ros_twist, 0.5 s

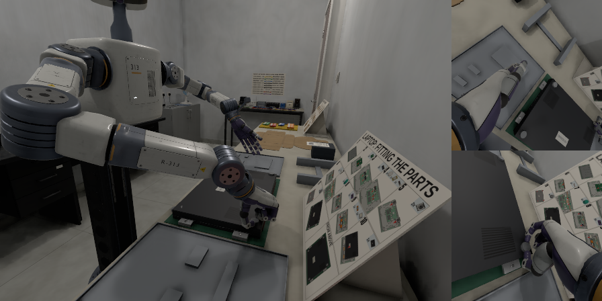R 606 -190 19, 2 2 -100, 63 77 3, 7, tips 12 32 108, 23 62 109, 6 45 69, -10 42 62, -22 41 56. L 465 256 111, 30 -81 -50, -54 -58 61, 30, tips 56 -104 74, 27 -143 97, 4 -154 102, -18 -145 97, -40 -123 85. Base. Camera 688 -689 380, -31 90 -30, 94 33 3

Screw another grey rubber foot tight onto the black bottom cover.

right_twist: {linear: {x: 0.000, y: 0.000, z: 0.000}, angular: {x: 0.00, y: 0.00, z: 0.00}}
right_gripper: {position: 0.012}
right_thumb: {thumb_x: -0.003, thumb_y: -0.019, thumb_z: 0.003}
right_index: {index_x: 0.001, index_y: 0.023, index_z: 0.004}
right_middle: {middle_x: 0.000, middle_y: 0.000, middle_z: 0.000}
right_ring: {ring_x: 0.000, ring_y: 0.000, ring_z: 0.000}
right_little: {little_x: 0.000, little_y: 0.000, little_z: 0.000}
left_twist: {linear: {x: 0.000, y: 0.000, z: 0.000}, angular: {x: 0.00, y: 0.00, z: 0.00}}
left_gripper: {position: 0.029}
left_thumb: {thumb_x: 0.000, thumb_y: 0.000, thumb_z: 0.000}
left_index: {index_x: 0.000, index_y: 0.000, index_z: 0.000}
left_middle: {middle_x: 0.000, middle_y: 0.000, middle_z: 0.000}
left_ring: {ring_x: 0.000, ring_y: 0.000, ring_z: 0.000}
left_little: {little_x: 0.000, little_y: 0.000, little_z: 0.000}
cmd_vel: {linear: {x: 0.000, y: 0.000}, angular: {z: 0.000}}
